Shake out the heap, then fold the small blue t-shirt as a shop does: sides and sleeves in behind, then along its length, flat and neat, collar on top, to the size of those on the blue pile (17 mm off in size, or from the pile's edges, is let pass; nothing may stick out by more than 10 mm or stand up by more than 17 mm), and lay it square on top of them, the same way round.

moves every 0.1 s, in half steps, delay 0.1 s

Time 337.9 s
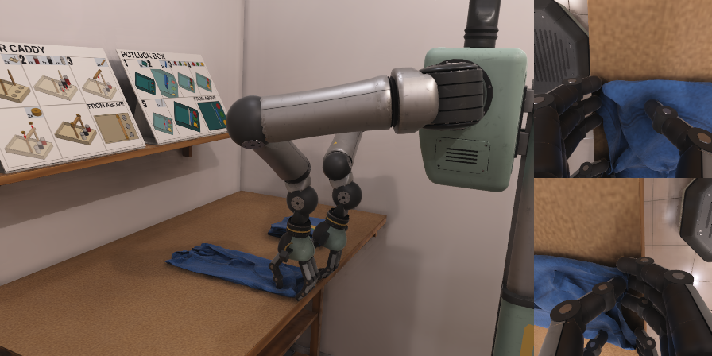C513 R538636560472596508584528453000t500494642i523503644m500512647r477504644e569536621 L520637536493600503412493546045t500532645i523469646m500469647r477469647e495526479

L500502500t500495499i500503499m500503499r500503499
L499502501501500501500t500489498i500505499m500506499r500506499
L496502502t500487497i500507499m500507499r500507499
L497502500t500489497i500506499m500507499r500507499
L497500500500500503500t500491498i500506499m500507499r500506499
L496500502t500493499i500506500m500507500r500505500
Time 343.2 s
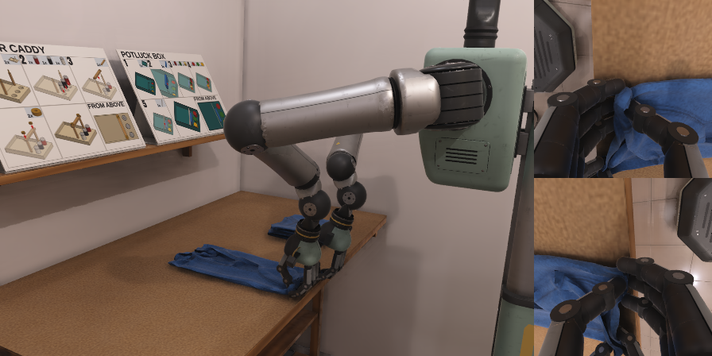C513 R541636559472596508584528453000t500494642i523503644m500512647r477504644e569536620 L521636535484598515413479544003t500508642i523493645m500487647r477493645e494528473

R511500494 L511500494501500501500
R511498494 L511500494500500503500
R511498494 L510500493502500504500
R511498497 L507498496
L506498497
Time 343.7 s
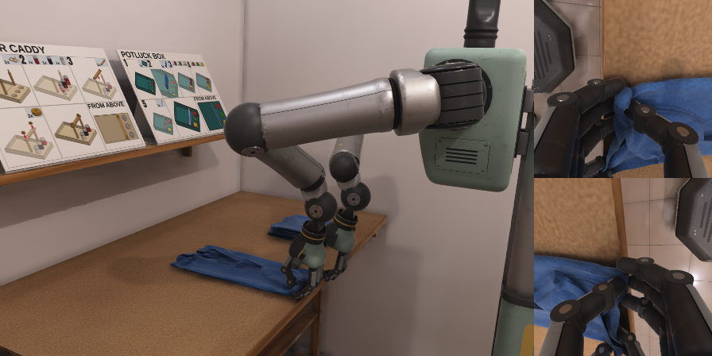C513 R543636557472596508584528453000t500494642i523503644m500512647r477504644e568537619 L523636534482597516413477544003t500508642i523493645m500487647r477493645e495529472

R506500500
hold
L503498500
R501498499
hold
R503498500 L504498498
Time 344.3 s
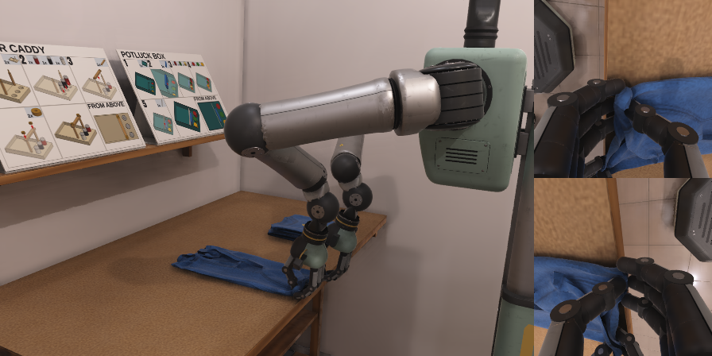C513 R544636557472596508584528453000t500494642i523503644m500512647r477504644e568537619 L524636533481597516414476544003t500508642i523493645m500487647r477493645e495529472

R506498500 L506498497
L510500495
R507498498 L511500494
R507498498 L510498493
R507500498 L510498493
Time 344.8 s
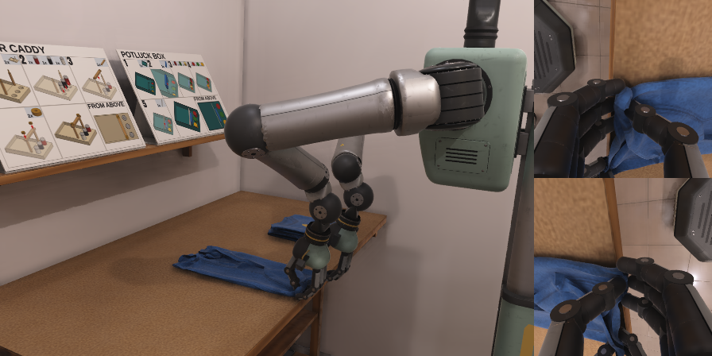C513 R545636557472596508584528453000t500494642i523503644m500512647r477504644e568537619 L525636532481597516414476544003t500508642i523493645m500487647r477493645e495530473

L508498494
R504498498 L506498497
L504498498
hold
hold
hold
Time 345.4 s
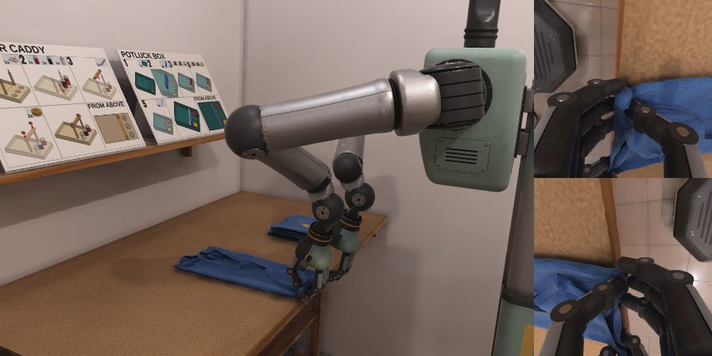C513 R546636557472596508584528453000t500494642i523503644m500512647r477504644e568538619 L527636531481597516414476544003t500508642i523493645m500487647r477493645e495530472

hold
R506498500t500506497m500491497 L504498498t500493497
R507498498499500499500t500501500i500503501m500494498r500503501 L506498497500500497500t500494498
R510500495498500496500t500493502i500509502m500500499r500508502 L508500494t500497499i500500501m500506498r500499500
R511500494497500494500t500493502i500508502m500499499r500507502 L511500494498500496500t500502501i500497501m500502499r500496501
R512498493497500494500t500489502i500509502m500503500r500509502 L514500494t500509502i500491502m500496500r500491502
R510498493497500494500t500495501i500503501m500501500r500503501 L513498495497500497500t500506502i500495501m500499500r500495501
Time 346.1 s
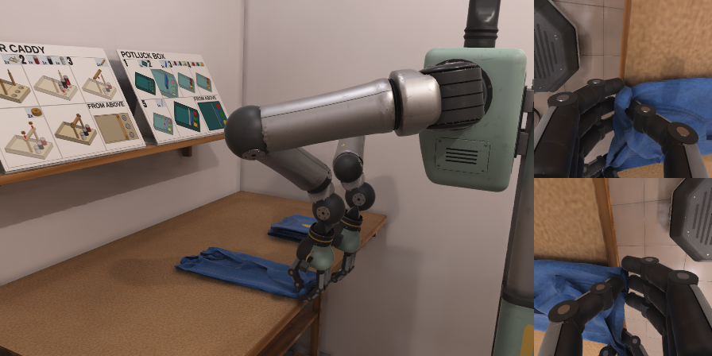C513 R547636556474596506584526453003t500490644i523509646m500511646r477509646e569538619 L528636530483597516413478544004t500509643i523492645m500487647r477492645e495530472

R508498494497498494500t500494501i500505501m500504501r500505501 L511498494497500497500t500509502i500494501m500496500r500494501
R510498495t500498500i500502500m500502500r500502500 L510498495498500496500t500505501i500498500m500499500r500498500
R508498494497500497500t500495500i500505500m500505500r500505500 L510500495t500508500i500496500m500496500r500495500
R508500494497500494500t500499500i500501500m500501500r500501500 L508500497499500499500t500502500i500499500m500499500r500499500
R507500496497500494500t500496500i500504500m500504500r500504500 L508498497497500497500t500503499i500496500m500496500r500496500
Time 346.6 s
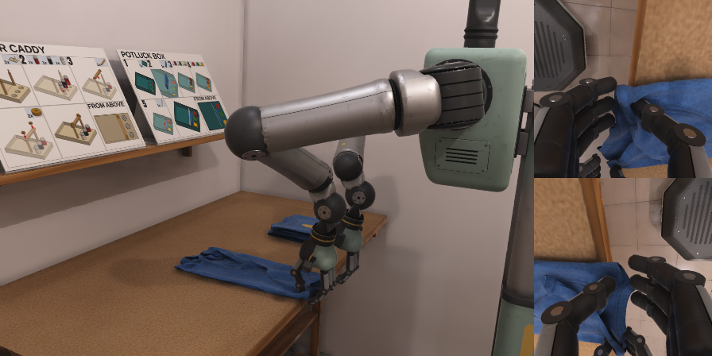C513 R550636554478598504586521453015t500483645i523515646m500515647r477515647e569538620 L531636529486598514412481544018t500519646i523484647m500484647r477484647e495531472

R508498497497500494500t500499500i500502500m500502500r500501500 L507498498498500496500t500500499i500498500m500498500r500498500
R508498497497500494500t500495500i500505500m500505500r500505500 L507498498498500496500t500503500i500495500m500495500r500495500e499494501
R506498497t500499500i500501500m500501500r500501500 L507500496498500496500t500501500i500498500m500499500r500498500
R504496498497500497500t500496500i500504500m500504500r500504500 L506496497498502496500t500504500i500495500m500496500r500495500
R506488500496498496500t500499500i500501500m500501500r500501500 L506490497498502496500t500501500i500499500m500499500r500498500
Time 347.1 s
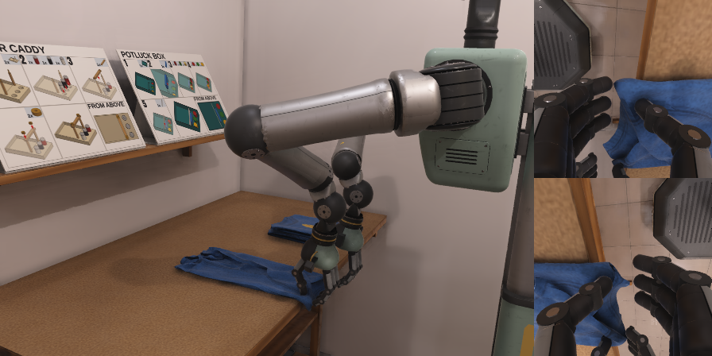C513 R551636553483599501587515453022t500479645i523519647m500519647r477519647e569538620 L532636528489599513412485545024t500522645i523480647m500480647r477480647e495530472

R506474500496498496500t500495500i500504500m500504500r500504500 L506474497498500496500t500505500i500496500m500496500r500496500
R504464498496500496500t500499500i500501500m500501500r500501500 L504464498500500494500t500502500i500499500m500499500r500499500
R503464500t500496500i500504500m500504500r500504500e495466509 L501464499t500505500i500496500m500495500r500496500
R500468500497500500500t500493500i500507500m500507500r500507500e493460507 L499468499500500497500t500507500i500493500m500493500r500493500
R496472502497500500500t500490500i500510500m500510500r500510500e495462509 L497470500t500510500i500490500m500490500r500490500
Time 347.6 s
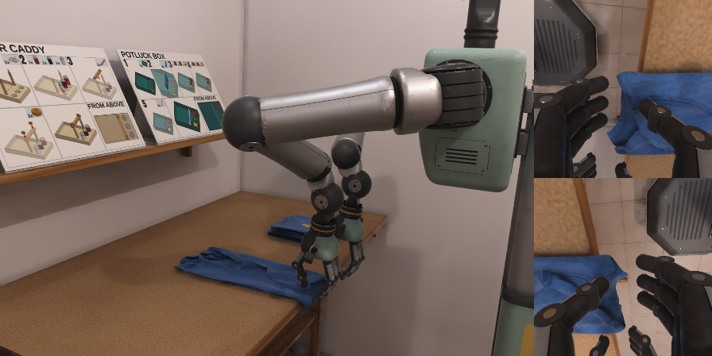C513 R552629553487599498587511453029t500476645i523523647m500523647r477523647e570533623 L533630528494599512412489546032t500526645i523476647m500476647r477476647e494526470

R493476504t500489500i500511500m500511500r500511500e495466506 L494474503501500499500t500509500i500491500m500491500r500491500
R490476507499500499500 L492476506i500494500
R486476509i500504500m500504500 L489476506
R482476513497500500500 L486476509
R478476515 L482476510501500499500
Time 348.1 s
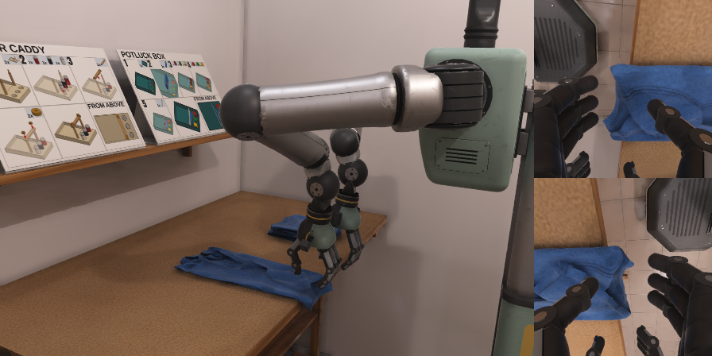C513 R549623555487599496587510452053t500464645i523535647m500535647r477535647e569525625 L531623529495599513412490546053t500536645i523465647m500465647r477465647e493520468

R476480516 L479478511
R474482516 L478482512
R469482518 L474482514501500499500
R470484521497500500500 L471484514
R465486522 L471486514
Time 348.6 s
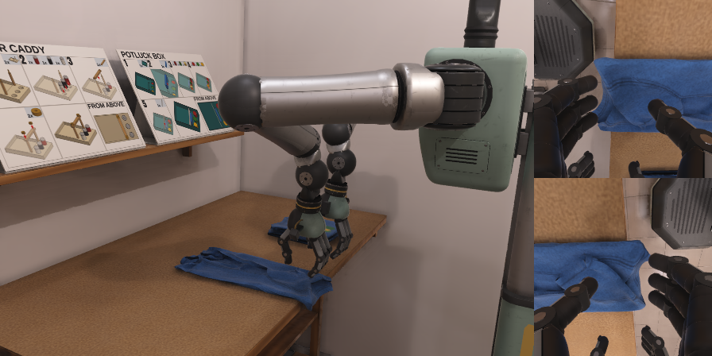C513 R543618559487599495588509453054t500463645i523535647m500535647r477536647e571520628 L525618532496599514412490546054t500537645i523465647m500465647r477465647e492516465

R465488522 L475488515
R472490518 L481490512
R481492512 L485494508501500499500e500488500
R492496506e501492501 L492496503e499492501
hold
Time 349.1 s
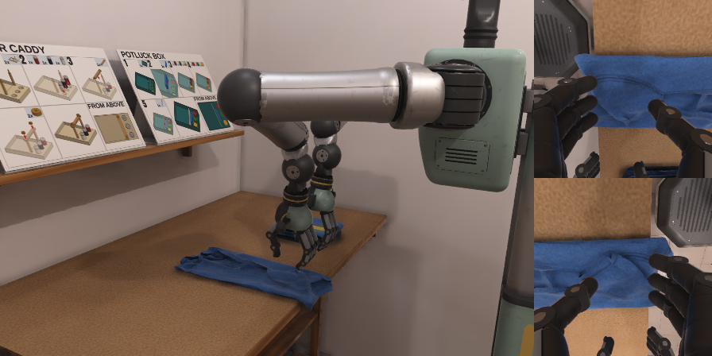C513 R534615564487599493588508452054t500463645i523535647m500535647r477536647e573518630 L518615535497599514411491545054t500537645i523465647m500465647r477465647e492513464

L503498500
hold
hold
hold
R500498500
hold
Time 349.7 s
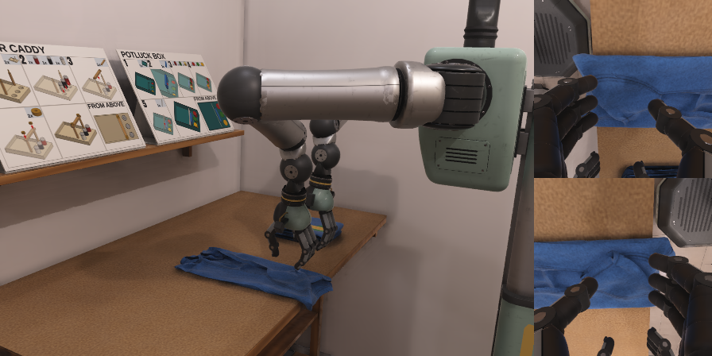C513 R533615565487599493588508452054t500463645i523535647m500535647r477536647e573517630 L517615535498599515411491545054t500537645i523465647m500465647r477465647e492513464

R501498499
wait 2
B501500500
B507500500
B517500500
B529500500
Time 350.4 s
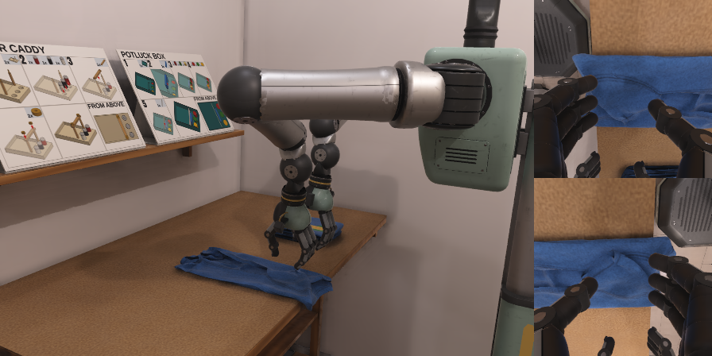C513 R532614565487599494588509452054t500463645i523535647m500535647r477536647e572517631 L517615536497599515411491545054t500537645i523465647m500465647r477465647e491513464

B539500500
B544500499
B545500499
B541500500
B534500500
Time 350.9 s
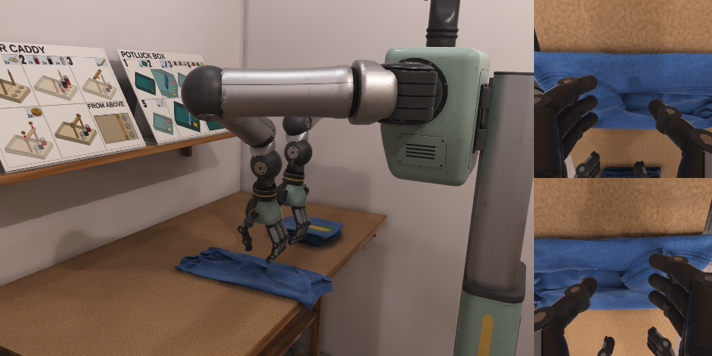C513 R513615575487599493587508452054t500463645i523535647m500535647r477536647e554517640 L498616546498599514411492546054t500537645i523465647m500465647r477465647e473513474

B523500500
B511500500
hold
hold
hold
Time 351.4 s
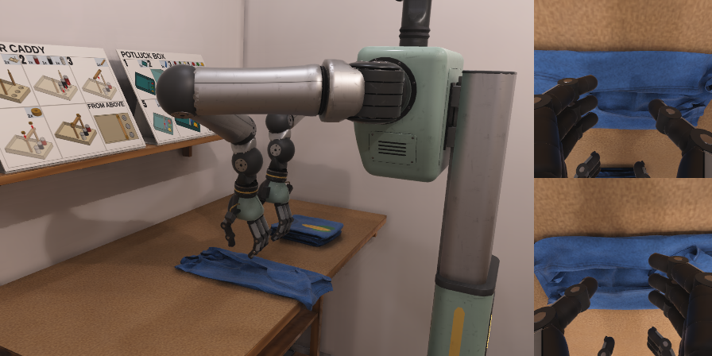C513 R504615580487599493587508452054t500463645i523535647m500535647r477536647e545517645 L489615551498599514411491546054t500537645i523465647m500465647r477465647e464513479

hold
hold
hold
hold
hold
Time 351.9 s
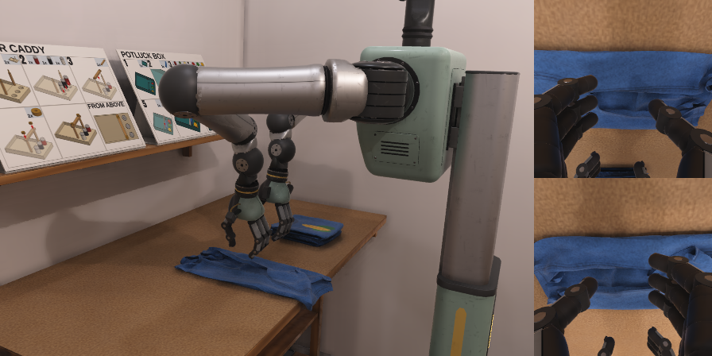C513 R504615580487599493587508452054t500463645i523535647m500535647r477536647e545517645 L489615551498599514411491546054t500537645i523465647m500465647r477465647e464513479

R505498510 L499498501499508501500t500502500i500498500m500498500r500498500
R505498521499500501500 L495498506499516501500
R507498534 L490498510497522503500t500504500i500496500m500496500r500496500
R510498542496500502500 L488500513497528503500t500501500i500499500m500499500r500499500
R510496542 L486500515497530503500t500504500i500496500m500496500r500496500
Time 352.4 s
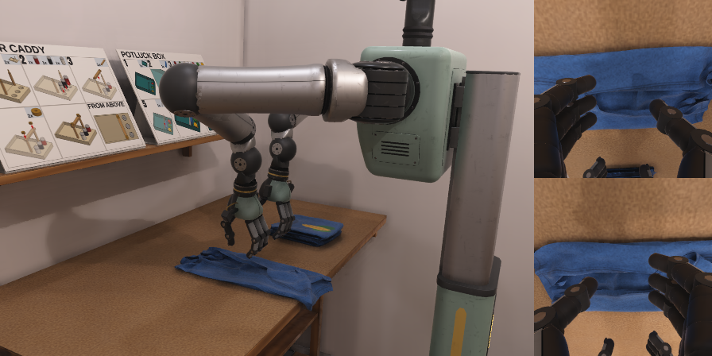C513 R505614584486599493587509452054t500463645i523535647m500535647r477536647e548517648 L487615552498599514417491555057t500538645i523463647m500463647r477463647e464512480

R510496542496500502500 L486498515497532503500t500502500i500499500m500499500r500499500
R508494538 L486498515496532504500t500505500i500495500m500495500r500495500
R510496536497500503500 L486500515494530503500t500502500i500499500m500499500r500499500
R505496535497500503500 L486502515496530502500t500504500i500496500m500496500r500496500
R505498535496500502500 L486500515497530503500t500502500i500499500m500499500r500499500
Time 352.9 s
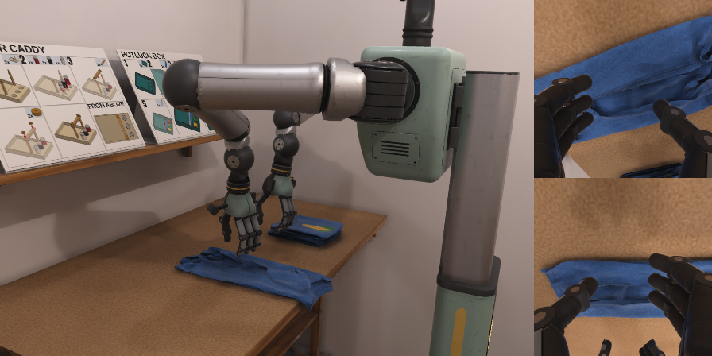C513 R507614594485598490587508452054t500463645i523535647m500535647r477536647e560516657 L484615555499599511435491575064t500542645i523460647m500459647r477460647e464511486

R504496531 L486500517497530503500t500505500i500495500m500495500r500495500
R505498530499500501500 L486500517497530503500t500502500i500499500m500499500r500499500
R504498528497500503500 L486500517497532503500t500504500i500496500m500496500r500496500e504488528
R502498527 L489500517497532503500t500502500i500498500m500498500r500498500e507488534
R501498525497500500500 L488502522497530503500t500505500i500495500m500495500r500495500
